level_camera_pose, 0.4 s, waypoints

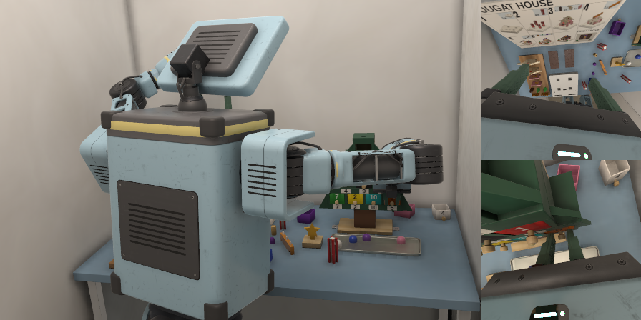R 439 644 1573, 15 84 53, 96 0 -28, 22. L -120 350 1783, 0 100 0, 83 0 -55, 110. Base. Camera 765, -2 28 96, 100 8 0
R610661643515584553596500472022 L470588696500600500583500445110 B500500500

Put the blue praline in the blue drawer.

R605661634516585550595500469034
